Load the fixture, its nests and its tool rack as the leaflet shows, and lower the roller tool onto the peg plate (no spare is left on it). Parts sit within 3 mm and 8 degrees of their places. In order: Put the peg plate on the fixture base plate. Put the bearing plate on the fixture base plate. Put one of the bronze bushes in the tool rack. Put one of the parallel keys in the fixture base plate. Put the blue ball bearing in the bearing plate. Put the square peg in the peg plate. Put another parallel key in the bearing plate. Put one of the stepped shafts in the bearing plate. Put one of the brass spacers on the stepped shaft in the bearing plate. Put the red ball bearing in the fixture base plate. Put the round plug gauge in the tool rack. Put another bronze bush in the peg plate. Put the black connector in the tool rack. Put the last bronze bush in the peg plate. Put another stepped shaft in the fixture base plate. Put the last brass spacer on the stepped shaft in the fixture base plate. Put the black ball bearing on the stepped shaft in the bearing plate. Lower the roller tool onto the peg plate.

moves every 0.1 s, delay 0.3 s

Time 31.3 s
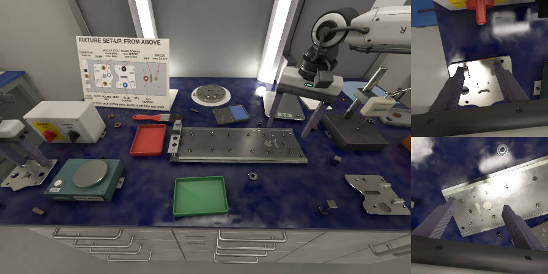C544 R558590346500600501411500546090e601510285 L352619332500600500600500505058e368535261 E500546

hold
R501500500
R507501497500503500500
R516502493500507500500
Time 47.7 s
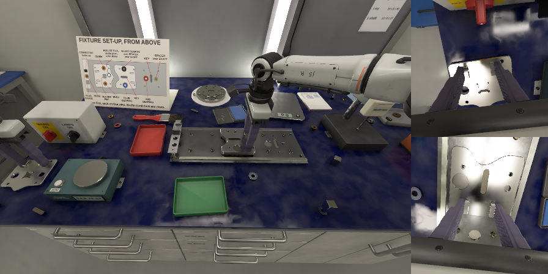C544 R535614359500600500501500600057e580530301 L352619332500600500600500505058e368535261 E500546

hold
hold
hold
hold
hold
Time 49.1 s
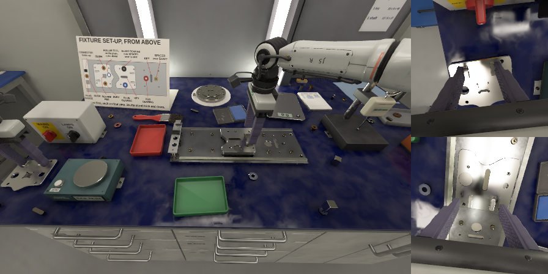C544 R535604357500600500498500600076e581525299 L352619332500600500600500505058e368535261 E500546

R506499468499492499500e520492487
R506500468499492499500e518492487
R505499468499492500500
R505499471499493500500
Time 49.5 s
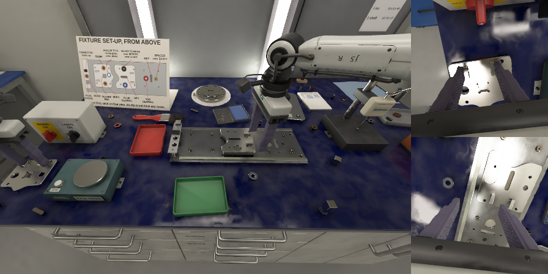C544 R538600344500600500486500599076e592521294 L352619332500600500600500505058e368535261 E500546

R505500476499494500500
R504500482499495500500
R502500488499497500500
R501501494499498499500
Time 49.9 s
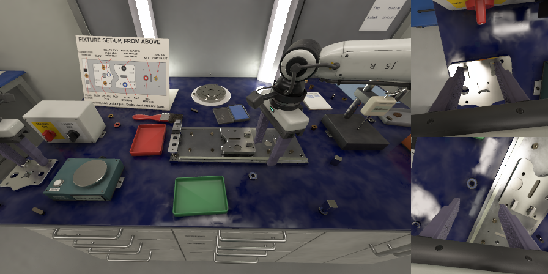C544 R540600330500600500475500597076e600518288 L352619332500600500600500505058e368535261 E500546

hold
R500500500500500500500
hold
hold
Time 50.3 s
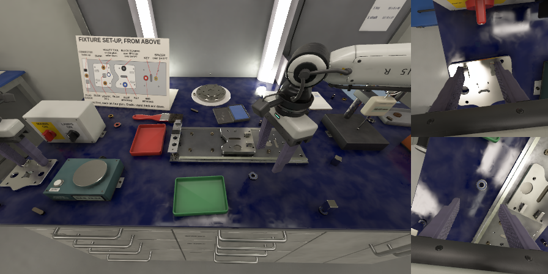C544 R541600326501600500471501596076e603518286 L352619332500600500600500505058e368535261 E500546

L500495500
L499489499
L500481499
L500477499
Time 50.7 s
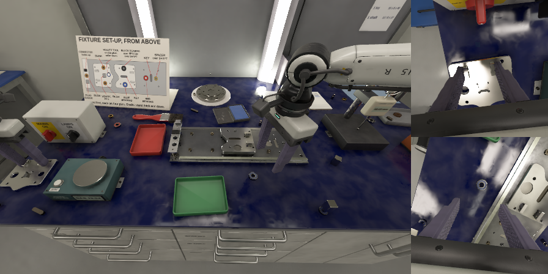C544 R542600326501600500471500596076e603518286 L352619332500600500600500505058e368535261 E500546

L500471500e500488499
L501467500
L508464501499498500500
L517464501499495500500
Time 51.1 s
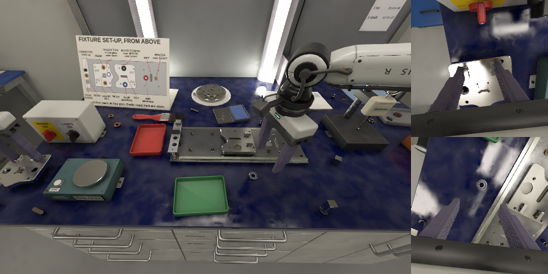C544 R542600326501600500471501596076e603518286 L352611332500600500600500505058e367533259 E500546

L530473502500491500500
L539486502500488500500
L544493502499487500500e503494503
L546496502499487499500e504493506
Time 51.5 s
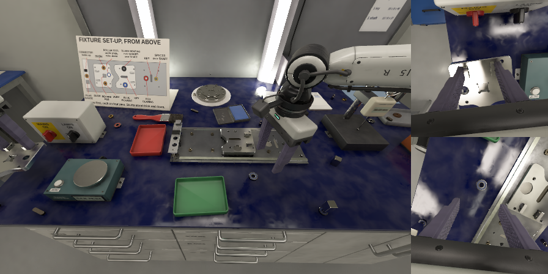C544 R542600326501600500471501596076e603518286 L357596332500600500599500510058e367529258 E500546

L546497503500487499500e505495508
L545499503500487499500e506495511
L543498503499486500500e508495512
L542497503499486500500e509494513
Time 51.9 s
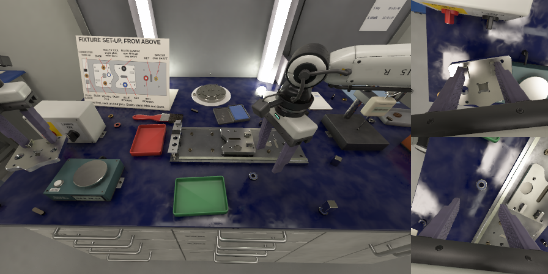C544 R542600326501600500471501596076e603518286 L374594333500600500596500528058e368526259 E500546

L543498504500486499500e511495516
L544498507500486499500e514494519
L544498508500486499500e516494521
R500500500 L544498509500486499500e518493522
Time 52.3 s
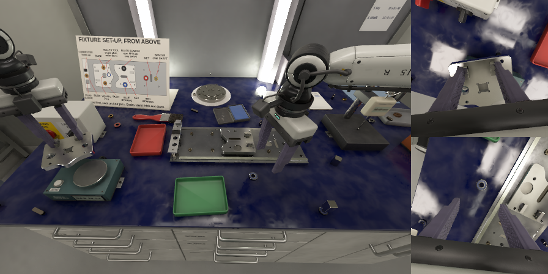C544 R542600326501600500471501596076e603518286 L396593335499600500587501550058e371524264 E500546

L545498509500486500500e521493523
L546498510500486500500e525494524
L545498511500486499500e526495523
L544497512500485499500e527496522
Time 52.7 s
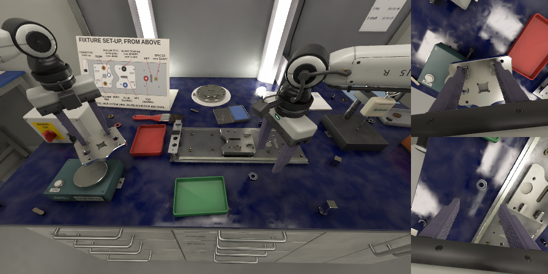C544 R542600326501600500471501596076e603518286 L415593339499600500574500568058e378521273 E500546

L544498511500485499500e529496522
L545500510500486500500e531497520
L544500510500486500500e532498519
L543500510500485499500e533499517
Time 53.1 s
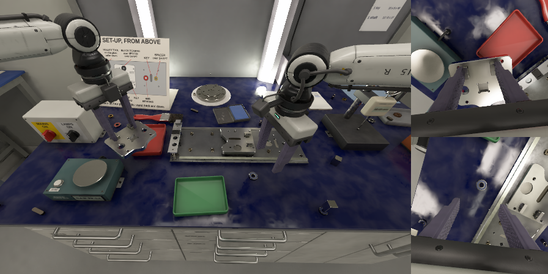C544 R541600326501600500471500596076e603518286 L435592344499600500557500583058e390519283 E500546

L542500511501485499500e534500516
L542501511501486500500e535501514
L543500510500486499500e538501513
L544500510500485499500
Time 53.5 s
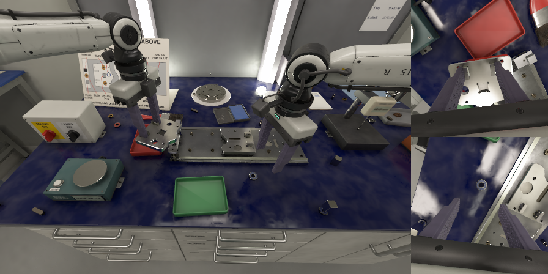C544 R542600326501600500471501596076e603517286 L455593349499600500536501593058e405517292 E500546

L543502511501485500500
L540506510501487500500
L528516508501491499500
L516524506501494499500
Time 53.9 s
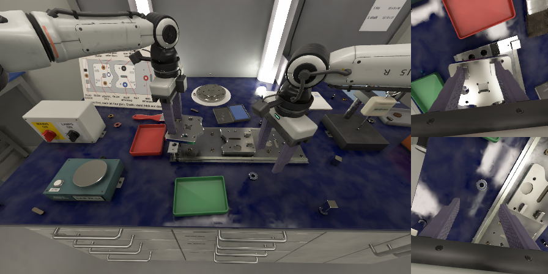C544 R542600326501600500471501596076e603518286 L474594354499600499514501599058e422519299 E500546

L506525503
L502521501
L500516501e501506501
L500510501e501503500
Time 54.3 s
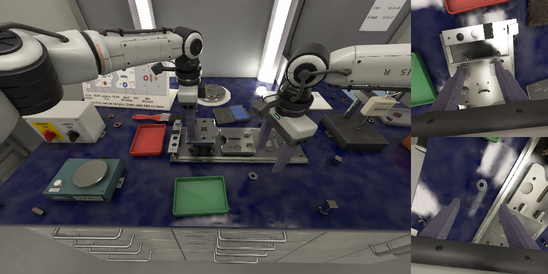C544 R541600326501600500471501596076e603518286 L485602357499600500501500600058e436525301 E500546

L499504500e498502500
Le499500501
hold
hold
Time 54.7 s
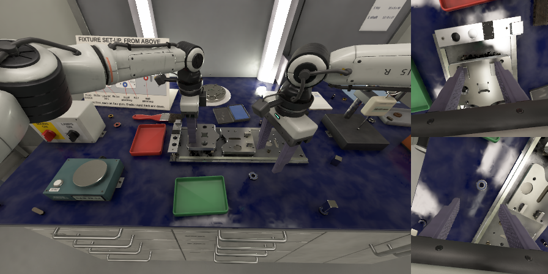C544 R541600326501600500471501596076e603517286 L485609358499600500501500600058e437528302 E500546

L500500500500500499500
L500500500
L501501500
L501502500
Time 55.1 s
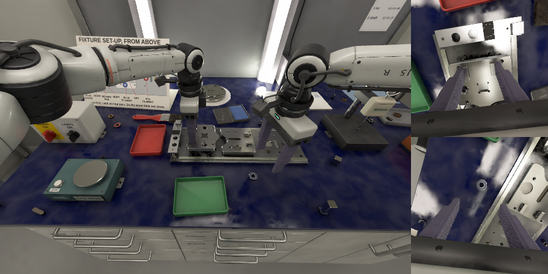C544 R542600326501600500471501596076e603518286 L485609357499600500501500600058e437529302 E500546

L500502500
L499501501
L499501501500500499500
L500501500
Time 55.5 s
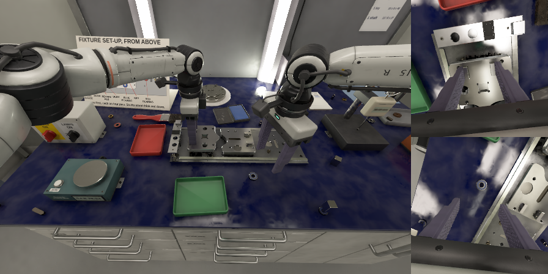C544 R541600326501600500471501596076e603518286 L485611357500600500501500600058e437530302 E500546

hold
hold
hold
L500499501
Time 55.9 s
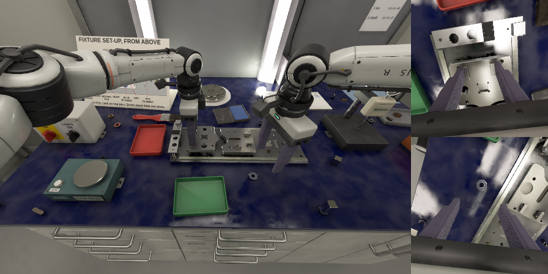C544 R541600326501600500471501596076e603518286 L485612358500600500501500600058e437530302 E500546

hold
L501499501
L500499501
hold
L500499500
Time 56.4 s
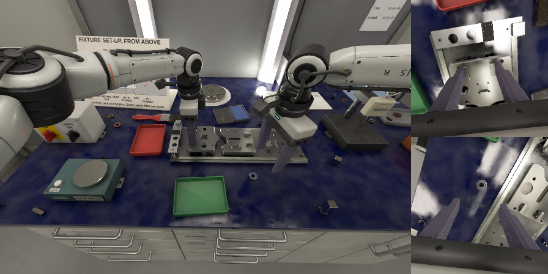C544 R541600326501600500471501596076e603518286 L485612358500600500501500600058e437531302 E500546

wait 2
L500499500
L500500499
L501500499
L501501500
L501501500
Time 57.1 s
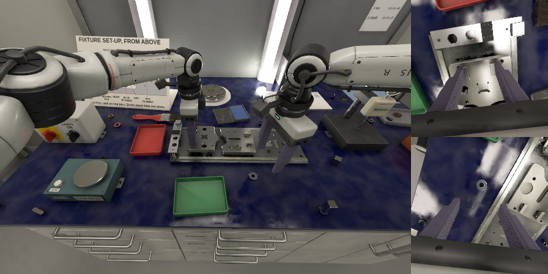C544 R541600326501600500471501596076e603518286 L485612358500600500501500600058e437531302 E500546

L500502500
L500503500500501499500
L500503500
L500504500
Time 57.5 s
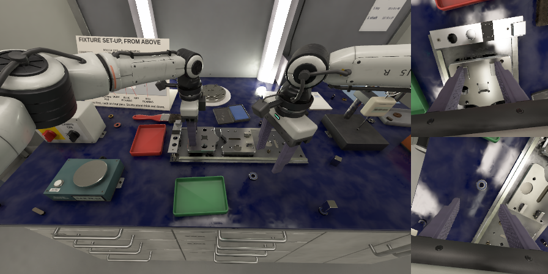C544 R541600326501600500471500596076e603518286 L485613358500600500501500600058e437531302 E500546

L500505501
hold
L501502500
hold
